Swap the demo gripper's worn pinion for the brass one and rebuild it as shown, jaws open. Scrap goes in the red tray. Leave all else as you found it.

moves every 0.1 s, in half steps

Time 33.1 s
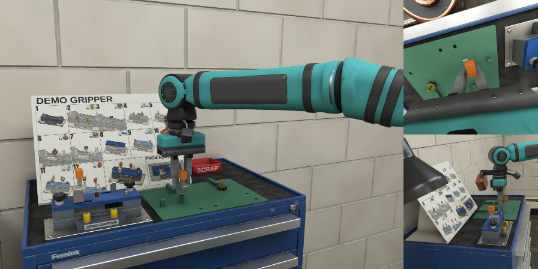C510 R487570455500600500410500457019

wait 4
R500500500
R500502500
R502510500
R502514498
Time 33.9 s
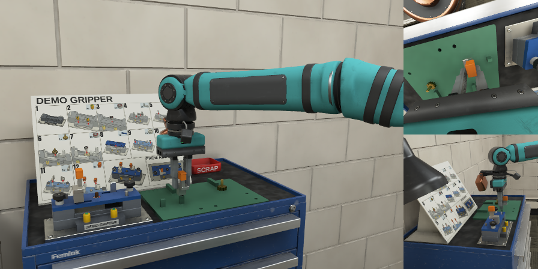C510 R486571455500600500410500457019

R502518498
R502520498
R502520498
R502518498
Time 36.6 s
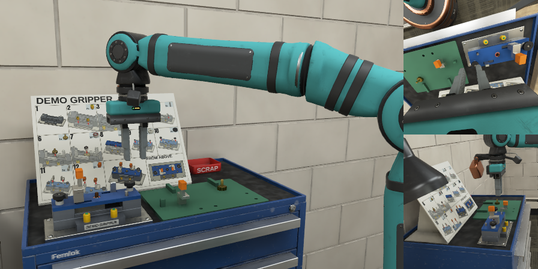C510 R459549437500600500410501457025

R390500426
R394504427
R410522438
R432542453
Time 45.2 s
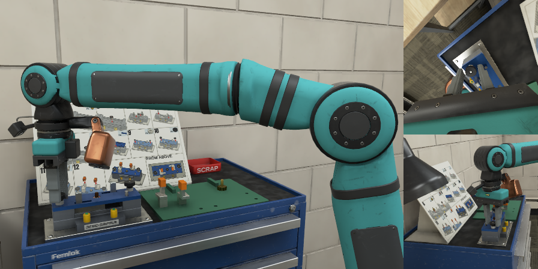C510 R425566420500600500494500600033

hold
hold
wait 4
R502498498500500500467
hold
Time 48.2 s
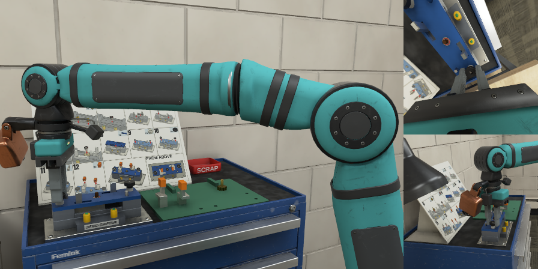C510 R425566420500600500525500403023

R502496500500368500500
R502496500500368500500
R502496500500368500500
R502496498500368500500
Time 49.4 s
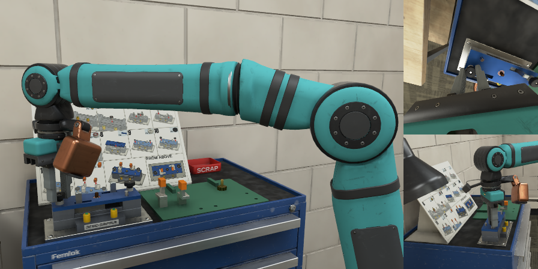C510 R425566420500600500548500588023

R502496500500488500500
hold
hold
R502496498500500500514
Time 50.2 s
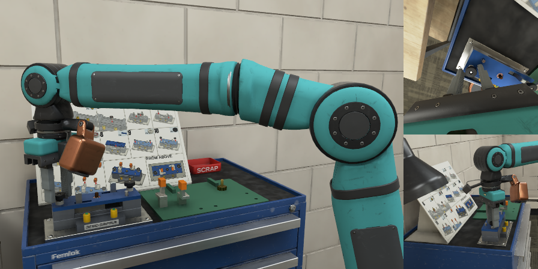C510 R425566420500600500542500591033

hold
hold
R502496498500544500500
R502496498500586500500
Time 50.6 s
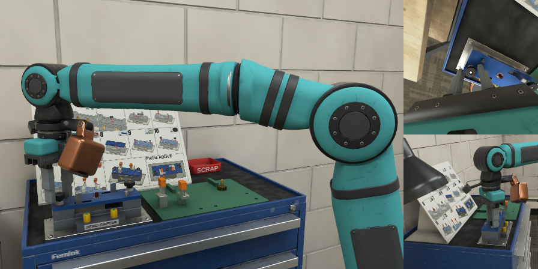C510 R425566420500600500548500588033

R502498500500618500500
R504498501500624500500
R504498501500626500500
R504496499500626500500
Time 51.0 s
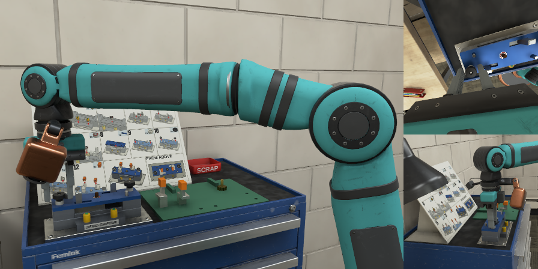C510 R425566420500600500595500531033

R502496498500626500500
R502496498500626500500
R502498500502624502500
R504498501502624502500
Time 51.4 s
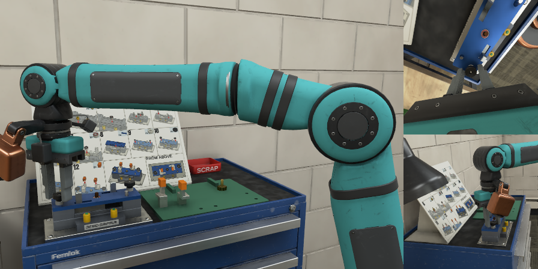C510 R425566420501600500589499454033

R504496501502624502500
R504496499500626500500
R502496498500626500500
R502498498500626500500
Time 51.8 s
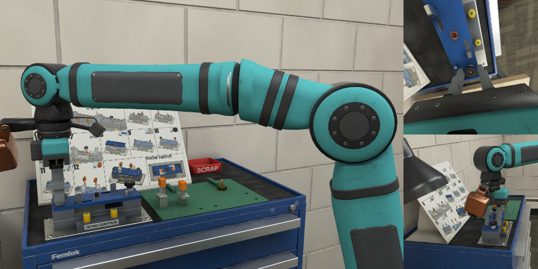C510 R425566420500600500531500405033

R502498500500626500500
R504498501500624500500
R504496501502624500500
R504496499502624500500
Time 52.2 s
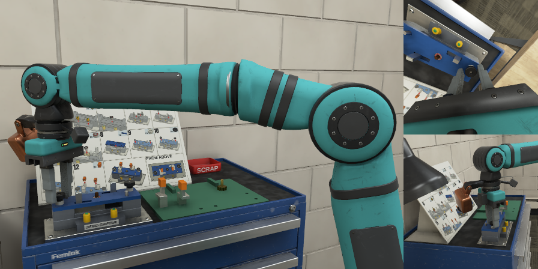C510 R425566420500600500455500411033

R502496498502626500500
R502498498500626500500
R502498500500626500500
R502498500500624500500
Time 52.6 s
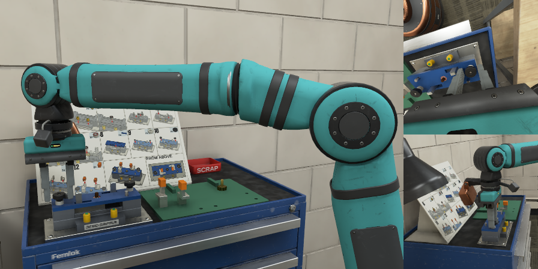C510 R425566420500600500405500469033

R502496500500624500500
R502496498500624500500
R504496499500626500500
R504498499500626498500
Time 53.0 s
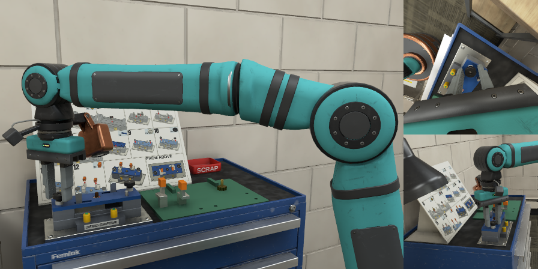C510 R425566420500600500411500545033

R502498500500626498500
R502498500500618500500
R502496500500582500500
hold
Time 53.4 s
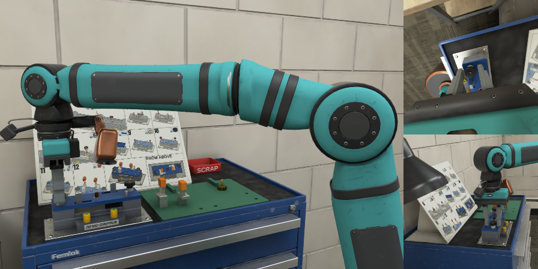C510 R425566420500600500462500593033

hold
hold
hold
R504498499500500500467
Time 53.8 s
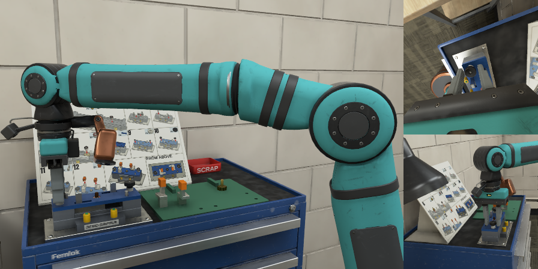C510 R425566420500600500466500594033

hold
hold
hold
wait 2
R502496500500456500500
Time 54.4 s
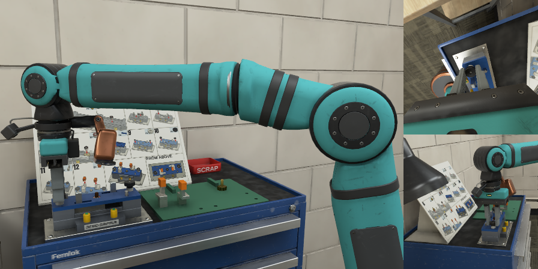C510 R425566420500600500465500594023

R502496500500412500500
R502496500500382500500
R502496500500376500500
R502496500500376502500
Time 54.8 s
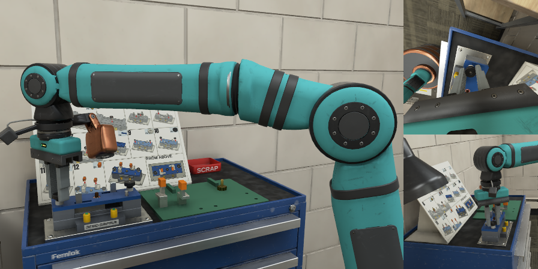C510 R425566420500600500413500549023

R502496500500374502500
R502496500500374500500
R502496500500374500500
R502496500500376500500
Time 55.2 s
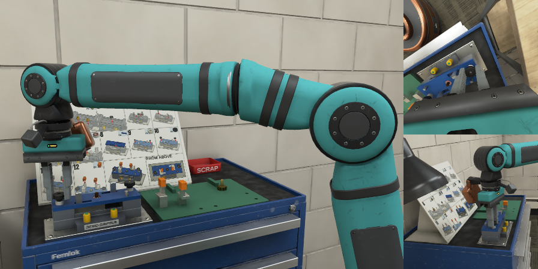C510 R425566420500600500404500473023

R502496500500376500500
R502496500500374500500
R502496500500374500500
R502496500500374500500
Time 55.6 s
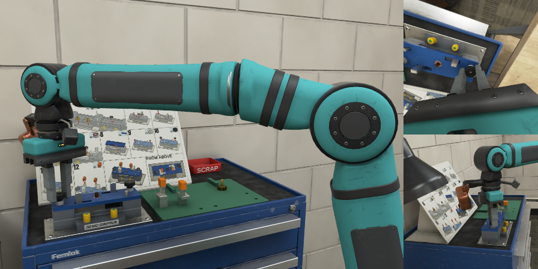C510 R425566420500600500451500413023

R502496500498376500500
R502496500498374500500
R502496500500374500500
R502496500500374500500
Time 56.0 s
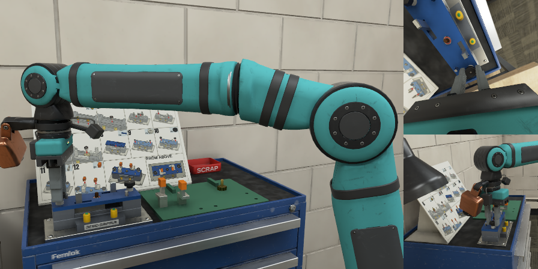C510 R425565420500600500527500404023

R502496500500376500500
R502496500498376500500
R502496500498374500500
R502496500498374500500
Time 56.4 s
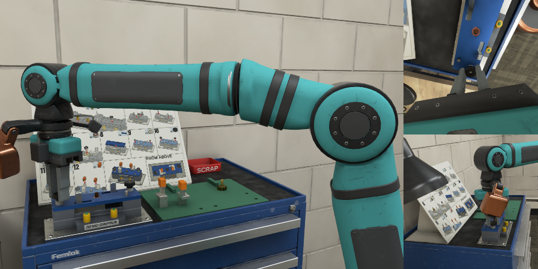C510 R425565420500600500587500451023

R502496498498374500500
R502496498500376500500
R502496498500376500500
R502496500500374500500
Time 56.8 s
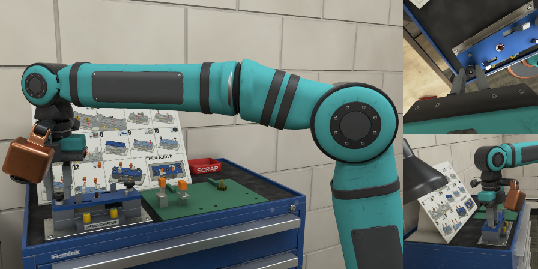C510 R425565420500600500596500527023

R502496500500374500500
R502496500500374500500
R502496500500382498500
R502496500500418498500
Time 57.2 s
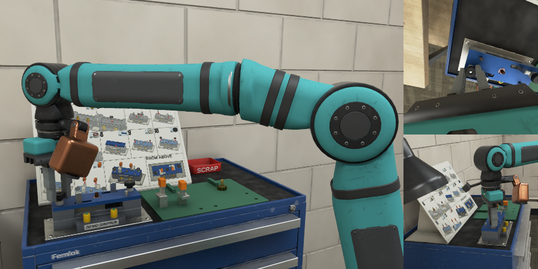C510 R425565420500600500551500586023

hold
R502496500500490500500
hold
hold
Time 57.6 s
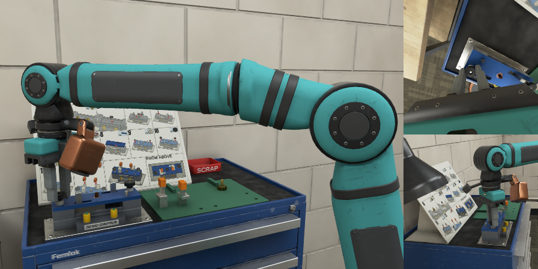C510 R425565420500600500542500591023

R502496500500500500514
R502496500500500500510
hold
R504498499
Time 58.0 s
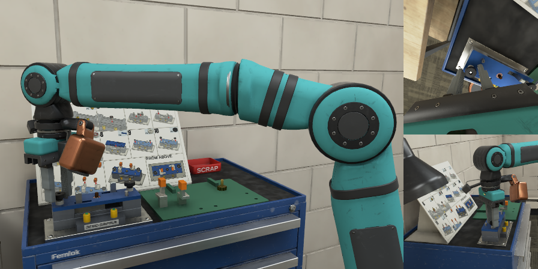C510 R425565420500600500542500591033

hold
hold
hold
R502496500500544500500
R502496500500588500500
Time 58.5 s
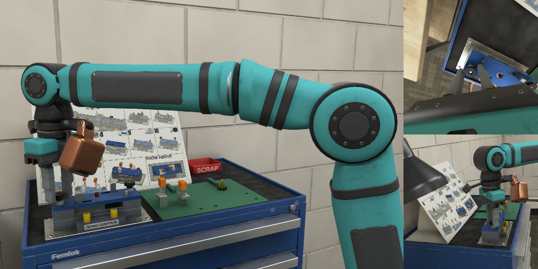C510 R425565420500600500548500588033

R502498498500620500500
R504498499500624500500
R504498499500626500500
R504496501500626500500
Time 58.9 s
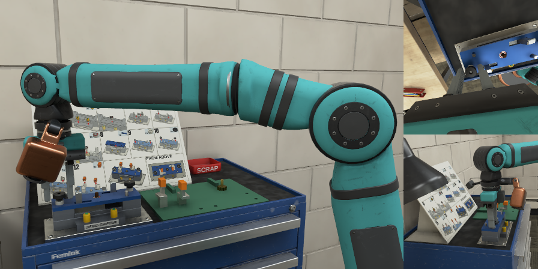C510 R425565420500600500595500531033

R502496500502626500500
R502496500502624500500
R502496498502624502500
R504498499500624502500
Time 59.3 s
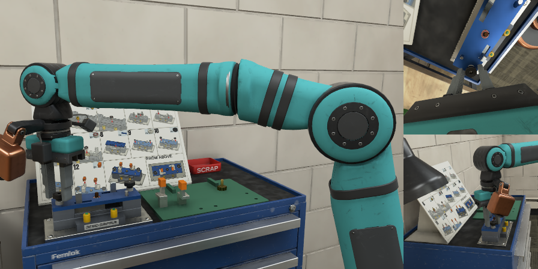C510 R425565420501600500589500455033

R504496499500626502500
R502498500500626500500
R502498500500626500500
R502498500500624500500
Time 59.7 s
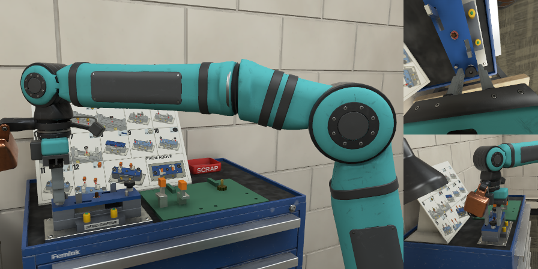C510 R425565420501600500531499405033

R504496499502624500500
R504496499502626500500
R502496498502626500500
R502498500500626500500
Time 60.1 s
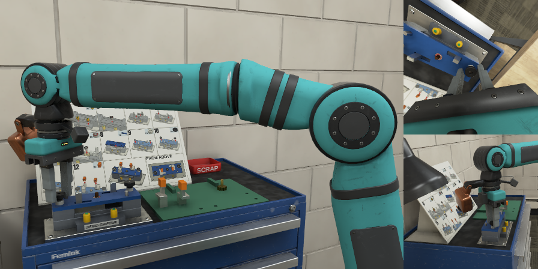C510 R425565420500600500454500411033

R502498500500624500500
R504498501500624500500
R504496499502624500500
R502496498502626500500
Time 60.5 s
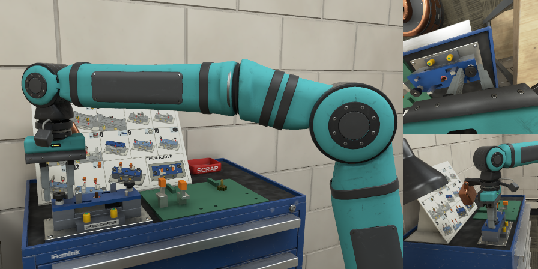C510 R425565420500600500405500469033

R502496498500626500500
R502498500500626500500
R504498501500624500500
R502498498500624500500
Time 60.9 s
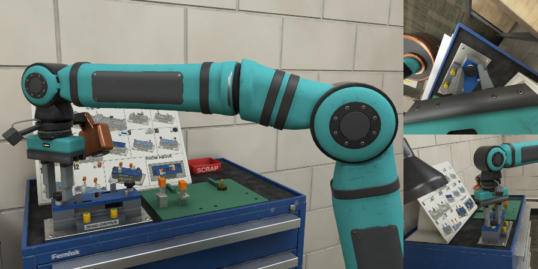C510 R425565420500600500411500545033

R502496498500626500500
R502496498500618500500
R504496501500582500500
R504498501498540500500
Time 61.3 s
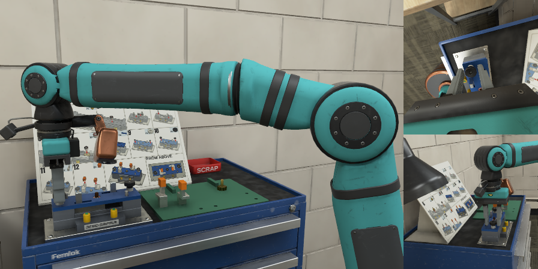C510 R425565420500600501462499592033

hold
hold
hold
R502496498500500500467
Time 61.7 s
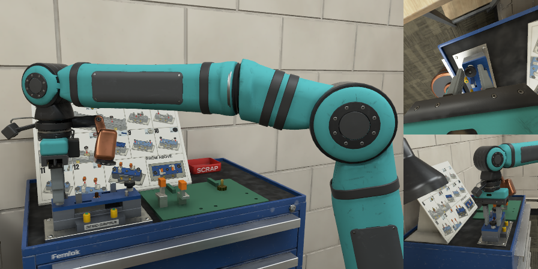C510 R425565420500600500467500594033

hold
hold
hold
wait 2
R502496500500456500500
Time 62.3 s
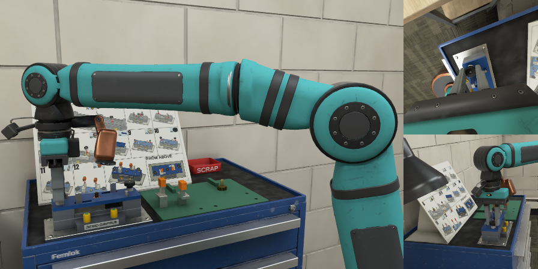C510 R425565420500600500467500594023

R502496500500412500500
R502496500500380500500
R502496500500374500500
R502496500500374500500
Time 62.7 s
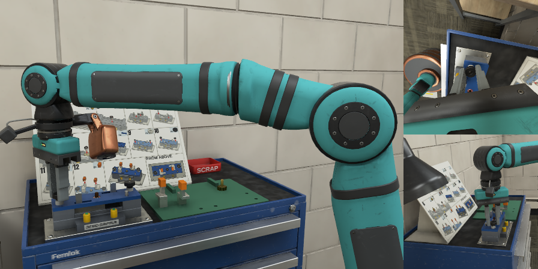C510 R425565420500600500418500557023

R502496498500374500500
R502496498500374500500
R502496498500374502500
R502496500500376502500
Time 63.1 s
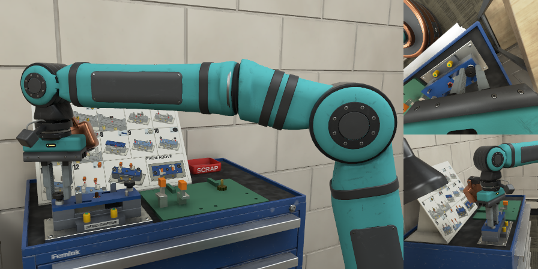C510 R425565420500600500402500482023

R502496500500376500500
R502496500500374500500
R502496500500374500500
R502496500500374500500
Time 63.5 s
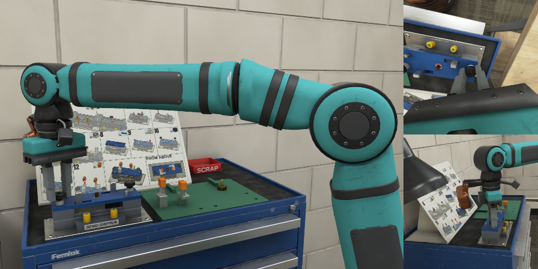C510 R425565420500600500443500418023

R502496500500376500500
R502496500500376500500
R502496500500374500500
R502496500498374500500
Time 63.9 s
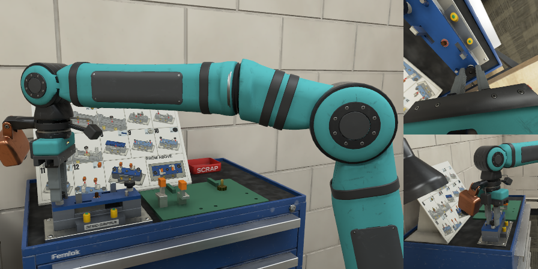C510 R425565420500600500517500402023

R502496500498374500500
R502496500500376500500
R502496500498376500500
R502496500498374500500
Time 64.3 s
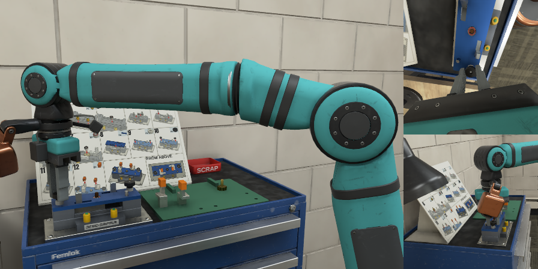C510 R425565420500600500582500443023

R502496500500374500500
R502496500500374500500
R502496500500376500500
R502496500500376500500
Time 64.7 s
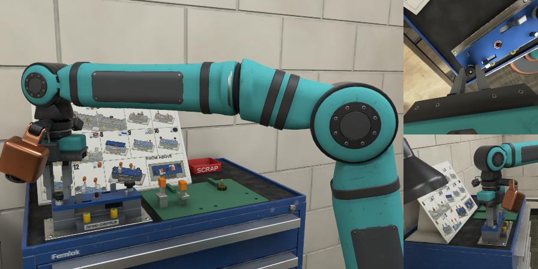C510 R425565420500600500598500518023

R502496500500374500500
R502496500500374500500
R502496500500382500500
R502496500500418500500
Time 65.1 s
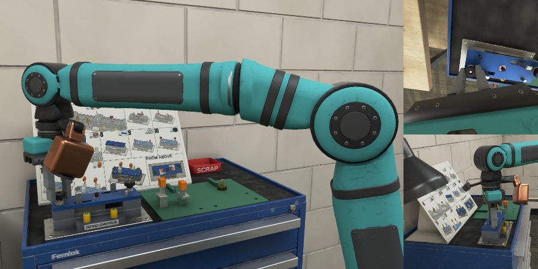C510 R425565420500600500558500581023

hold
hold
hold
hold
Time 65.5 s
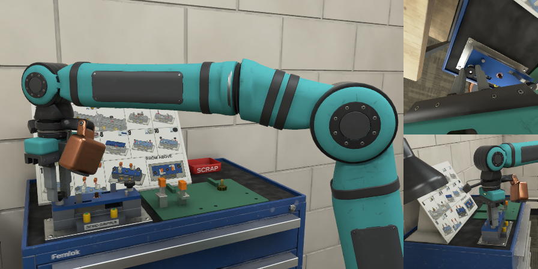C510 R425565420500600500543500590023

R502496500500500500514
R502496500500500500510
hold
hold
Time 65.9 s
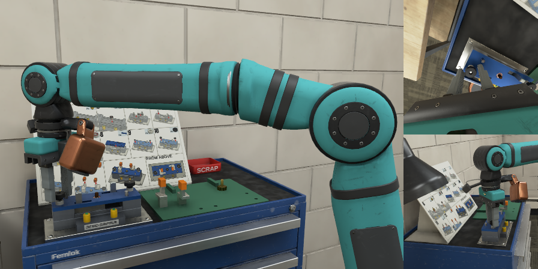C510 R425565420500600500542500591033

hold
hold
R504498499500544500500
R502498498500588500500
R502498498500618500500
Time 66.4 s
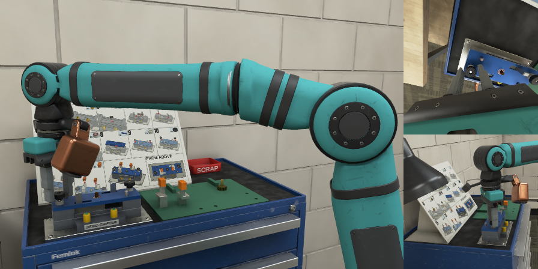C510 R425565420500600500562500578033

R502496500500624500500
R504496501500626500500
R504496501500626500500
R504498499500626500500
